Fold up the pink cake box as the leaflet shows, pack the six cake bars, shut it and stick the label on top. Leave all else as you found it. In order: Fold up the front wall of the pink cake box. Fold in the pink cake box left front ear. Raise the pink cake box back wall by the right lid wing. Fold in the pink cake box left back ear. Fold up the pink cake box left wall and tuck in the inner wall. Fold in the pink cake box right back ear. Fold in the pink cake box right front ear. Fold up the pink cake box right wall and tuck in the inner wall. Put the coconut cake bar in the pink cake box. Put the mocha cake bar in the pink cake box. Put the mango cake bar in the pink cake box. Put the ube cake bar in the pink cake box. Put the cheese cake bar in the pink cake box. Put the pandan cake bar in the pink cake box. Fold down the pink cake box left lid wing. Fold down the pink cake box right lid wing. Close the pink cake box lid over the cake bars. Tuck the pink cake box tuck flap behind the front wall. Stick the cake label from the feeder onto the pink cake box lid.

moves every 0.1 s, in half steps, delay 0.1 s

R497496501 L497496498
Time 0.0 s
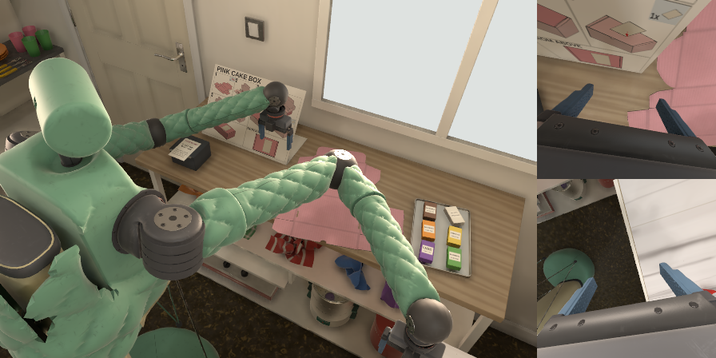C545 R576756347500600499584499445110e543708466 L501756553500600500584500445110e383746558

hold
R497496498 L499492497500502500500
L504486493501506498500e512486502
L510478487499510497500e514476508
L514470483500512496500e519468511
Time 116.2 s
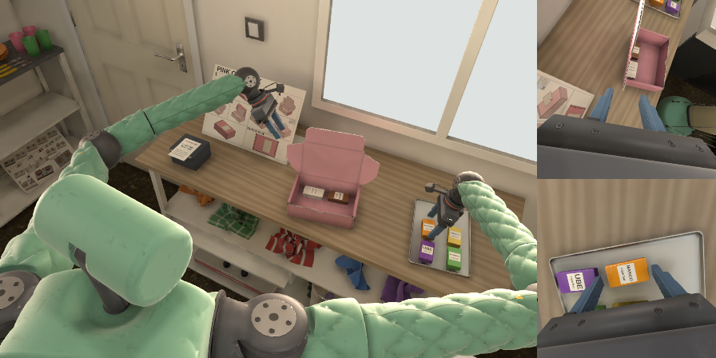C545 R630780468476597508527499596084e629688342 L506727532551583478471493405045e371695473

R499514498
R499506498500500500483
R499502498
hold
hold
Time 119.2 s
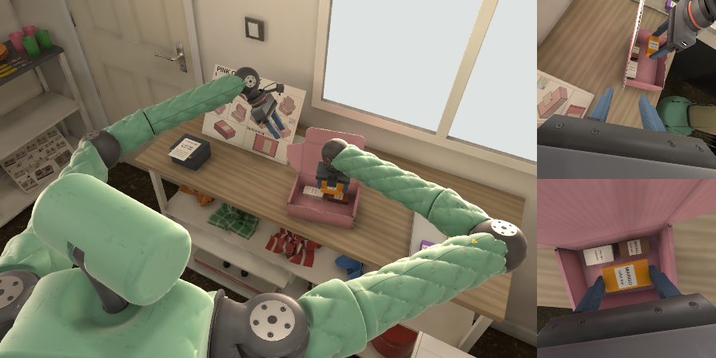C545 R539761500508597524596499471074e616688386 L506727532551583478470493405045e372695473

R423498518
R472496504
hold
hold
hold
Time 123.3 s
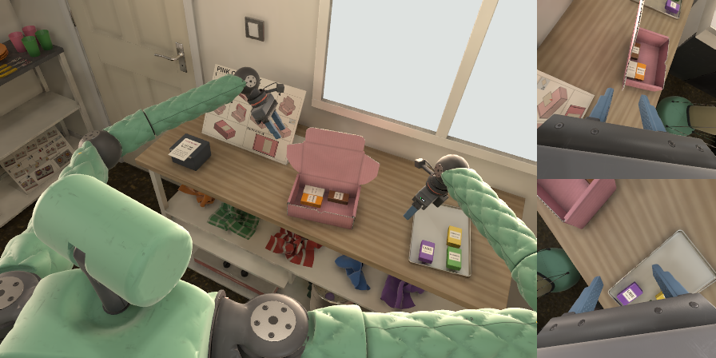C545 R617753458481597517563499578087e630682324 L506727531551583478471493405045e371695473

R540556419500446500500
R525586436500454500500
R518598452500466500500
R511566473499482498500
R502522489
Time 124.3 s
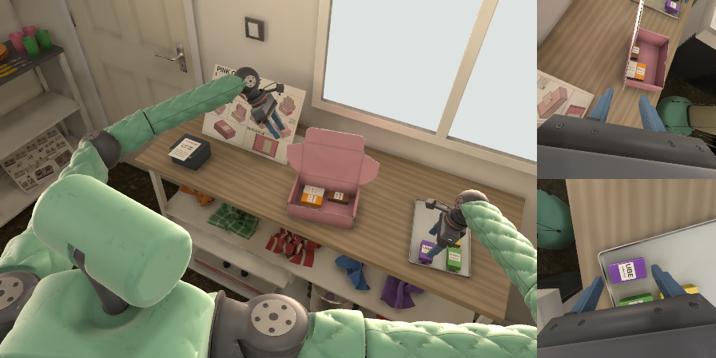C545 R623772445477597510536499593084e630682317 L506727531551583478471493405045e372695473

R500506493
R498516494
R496524498
R497528499
R497526499
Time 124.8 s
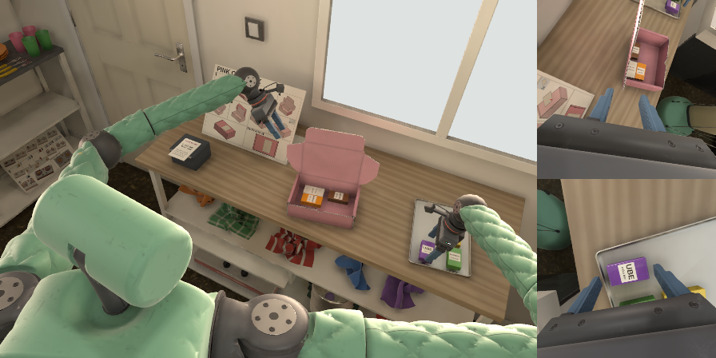C545 R623778444477597510537499593091e630683318 L506727532551583478471493405045e372695473

R497518499
R499508498500500500477
R498500497
hold
hold
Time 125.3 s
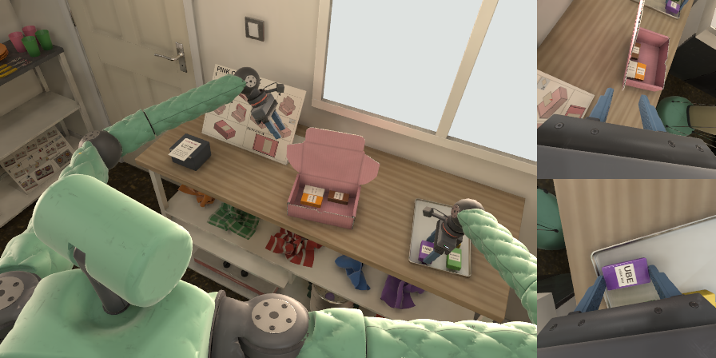C545 R622781444476597510537499593074e630683319 L506727531551583478471493405045e372695473

R499494498
R497478499
R492458503500502500500
R475428517500510500500
R454410533500520500500
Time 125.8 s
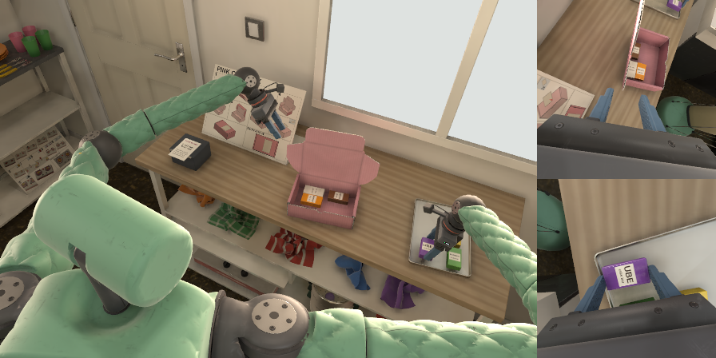C545 R621773446477597511540499592074e630682318 L506727532551583478471493405045e371695473

R434424560500540500500
R423452583500560500500
R420470596500570500500e500510591 Le524504501
R421478598500572500500e498508598
R419478599502574499500e494506607
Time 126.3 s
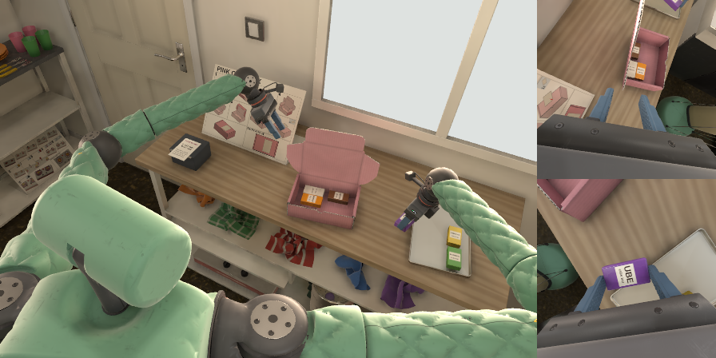C545 R602761467485597520580500561074e630683332 L506727532551583478471493405045e372695473

R411482598500576500500
R407486581500572500500
R392492569500572500500
R383500549502572499500e477510609
R378504538503568501500e470512611
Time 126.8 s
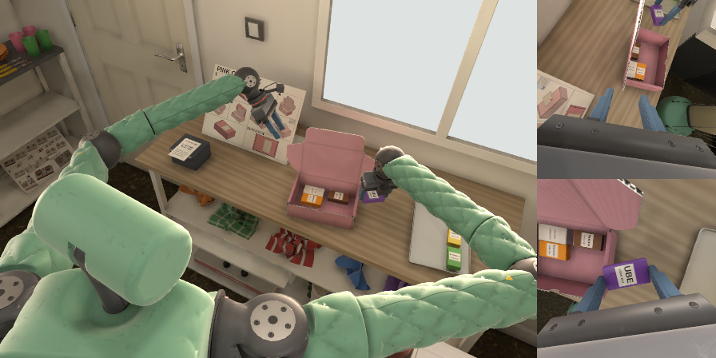C545 R573759489503597525600499491074e626685359 L506727532551583478470493405045e372695473

R378504533501550502500e466510611
R386506530500532500500
R428500519500514500500
R472498504
hold
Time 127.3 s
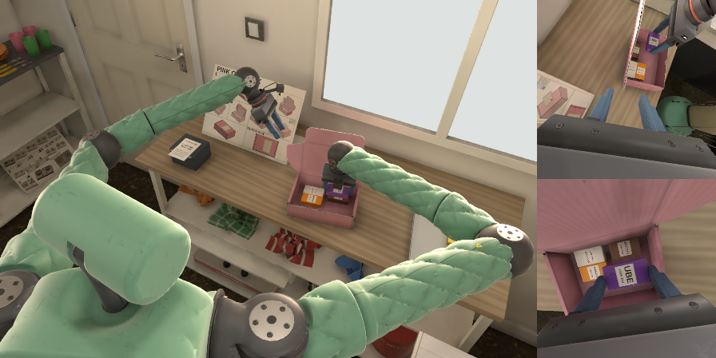C545 R554761495508597524596499471074e620687376 L506727532551583478470493405045e372695473

hold
hold
R497496499
R497508499
R498530497
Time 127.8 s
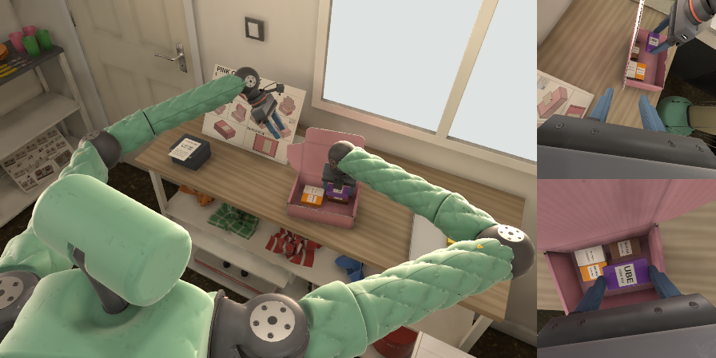C545 R554762495508597524596500471074e620687376 L505727532551583478471493405045e372695473

R498548497
R498552497
R498548497
R498546497e488520522
R497540499e490514521
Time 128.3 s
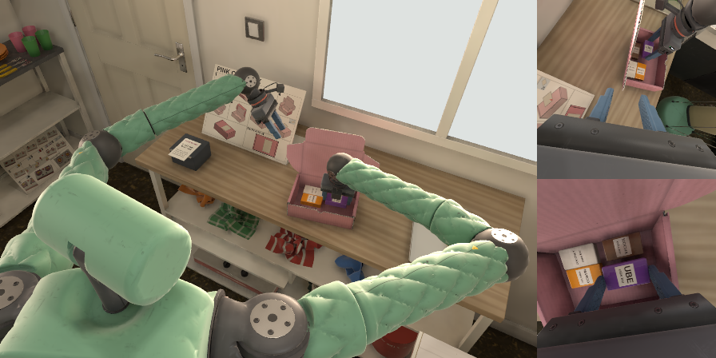C545 R554775494508597524596500471074e619692378 L506727532551583478471493405045e372695473

R498530501
R498520504
R499510506
R501502504500502500514
R501496502500502500507
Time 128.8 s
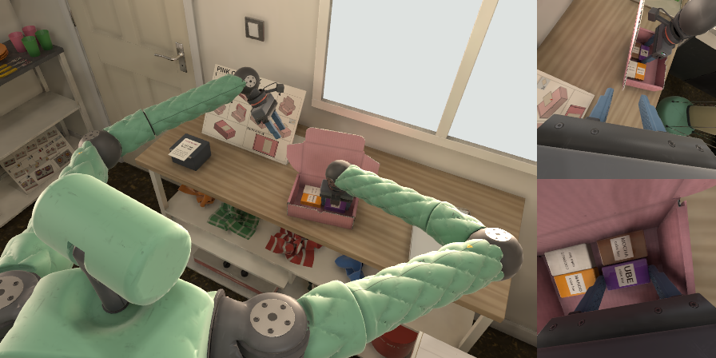C545 R555781496508597524596500470074e618693380 L506727532551583478471493405045e372695473

hold
hold
R499484498
R498466497
R503432491
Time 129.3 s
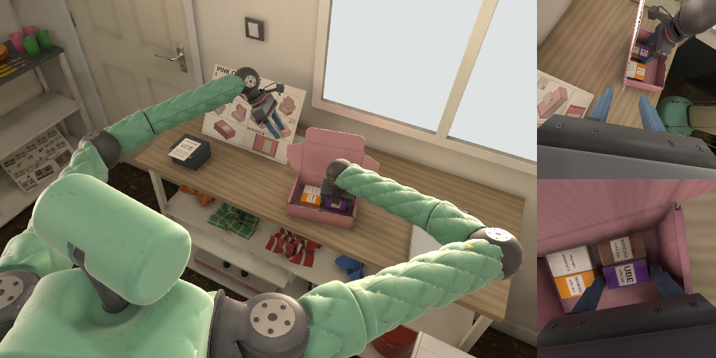C545 R555778496508597524595500470081e619692379 L506727532551583478471493405045e372695473

R513394484e511466481
R546390475500496500500
R589426467500492500500
R622468462500478500500
R631488463500454500500
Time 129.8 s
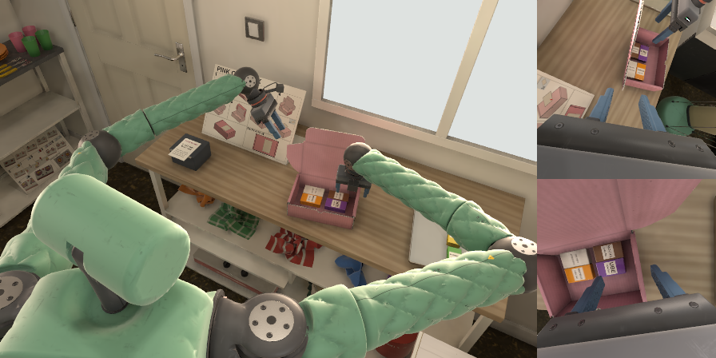C545 R572758490506597525598500478081e625685362 L506727531551583478471493405045e372695473

R632496460499438498504e519494420
R623500454499434498500e514492431
R624498451502432499500e510496436
R623500450502432499497e507498450
R622496448500432500500
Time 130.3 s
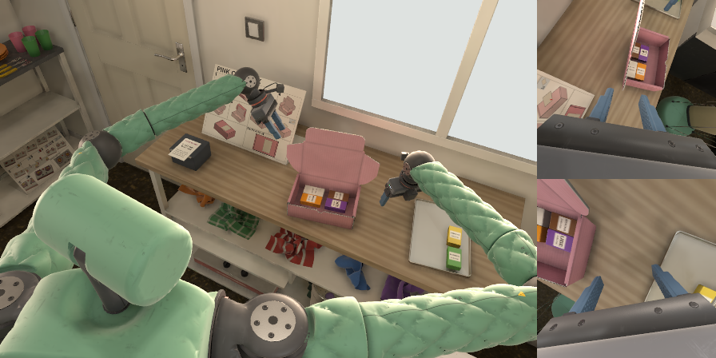C545 R606759478491597524593499537085e629683340 L505727532551583478471493405045e371695473

R625496446500432500500
R627498445499430498500
R625506443501430497500
R619522445502434499500
R598560449500444500500
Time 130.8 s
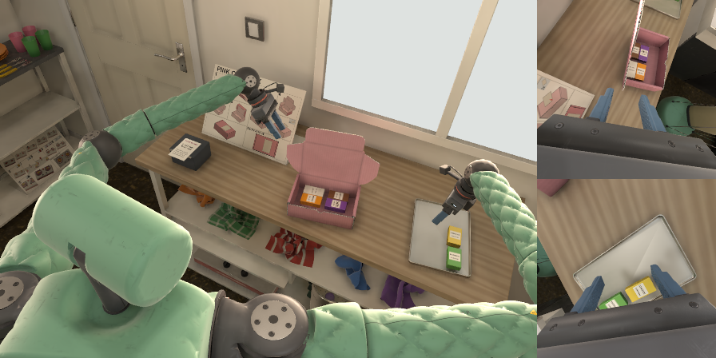C545 R643763462478596514550499587082e630683332 L506727531551583478471493405045e372695473

R571572462499458498505
R533544481501478497500
R507510496
R498494497501500497497
hold
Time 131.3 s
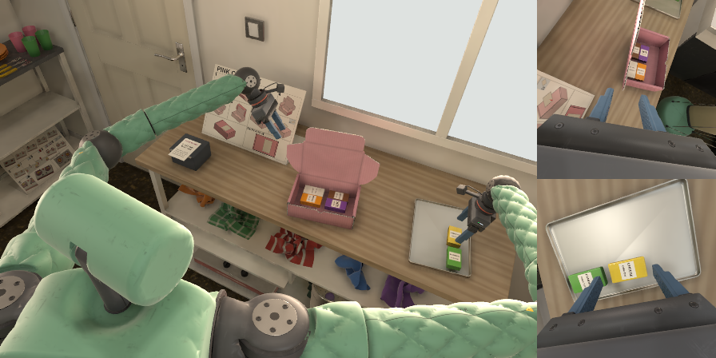C545 R650772459477597510537499593085e630685334 L506727532551583478470493405045e371695473

hold
R497498499
hold
hold
hold
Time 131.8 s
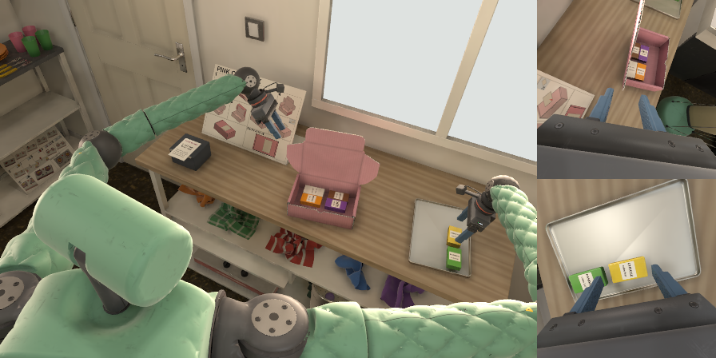C545 R650772459477597510537499593084e630685334 L506727532551583478470493405045e371695473

hold
hold
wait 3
R499506503
R502516506
R501526504
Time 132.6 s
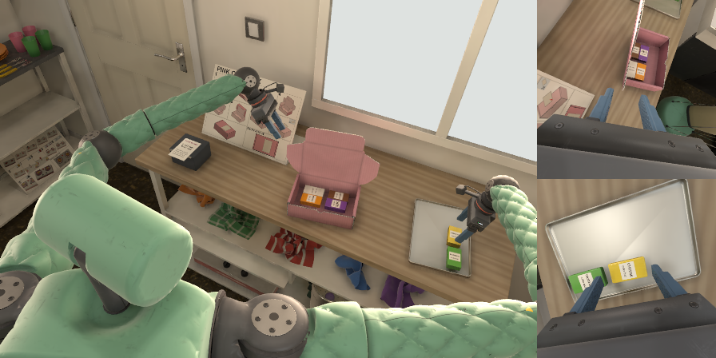C545 R650773459477597510537499593084e630686335 L506727531551583478471493405045e371695473

R498530501500500500500
R497528499
R497524499e497508535
R496516498
R499504498500500500483
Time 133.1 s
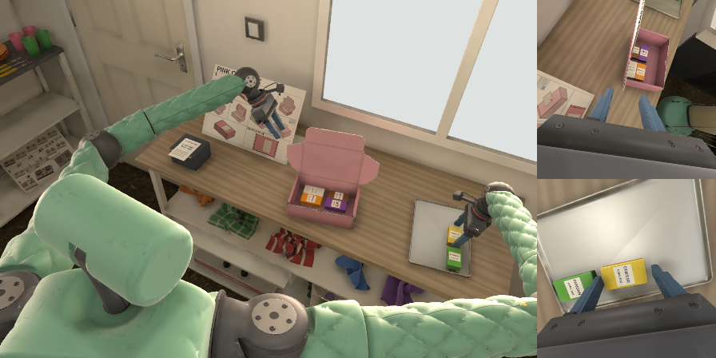C545 R650782460477597510537499593084e630687338 L506727532551583478471493405045e371695473

hold
R498498497
hold
R498494497
R497480499
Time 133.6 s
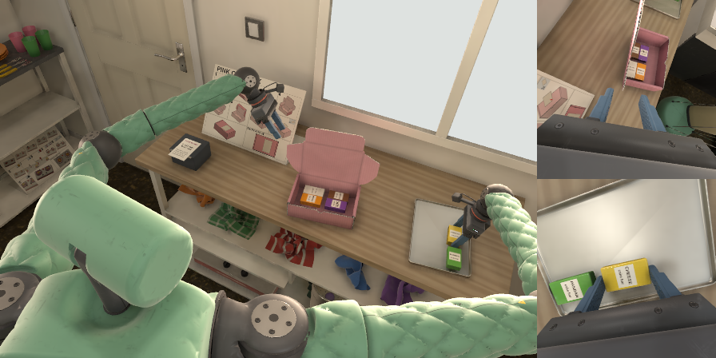C545 R650782460476597510537500593074e629687338 L506727532551583478471493405045e371695473

R494458502500500500504
R471422507500502500500
R441398513500508500500
R408414520500526500500
R383448527500544500500
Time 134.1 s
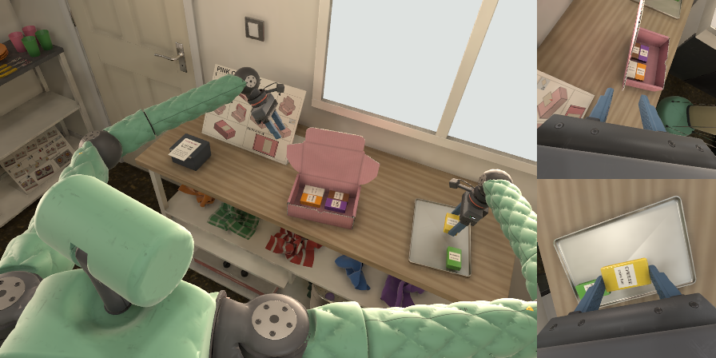C545 R639765463478597512545499589074e630684333 L506727531551583478471493405045e371695473

R367472531500554500500
R365482532501556502500e499498524
R361486530501556502500e499496532
R360486528501556502500
R362486527501556502500
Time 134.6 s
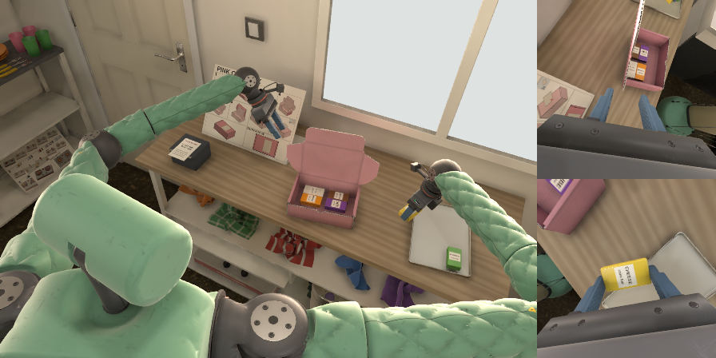C545 R600760472488597522586499552074e630683335 L506727532551583478470493405045e372695473

R365486528499556503500
R365488535498556501500
R366494541500556500500e485506604
R360498543500556500500
R357502542501556502500
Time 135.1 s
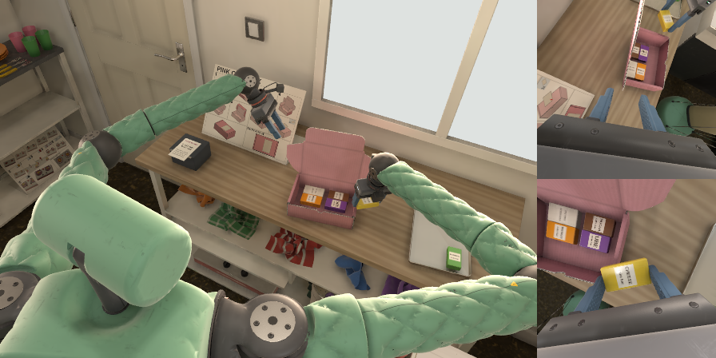C545 R568759481499597525600499508074e627684356 L506727532551583478470493405045e372695473

R361506537501556502500
R367506535500552500500e453518635
R369504534500534500500e448510631
R379500535500516500500
R419498523
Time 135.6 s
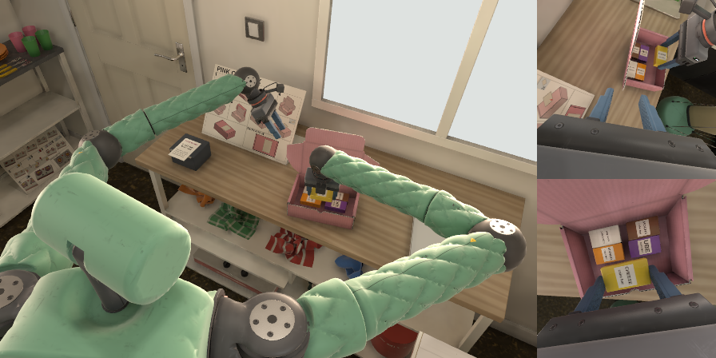C545 R533761492508597524596499471074e615688387 L506727532551583478470493405045e372695473

R470498506
hold
hold
hold
hold
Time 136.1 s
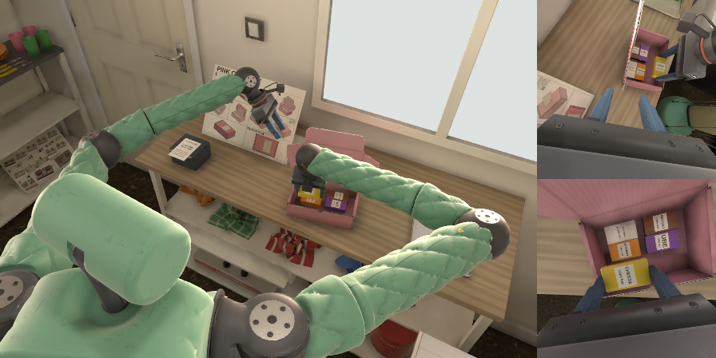C545 R530761492508597524596500471074e614688390 L506727531551583478471493405045e372695473

R496498501
hold
hold
R499496498
hold
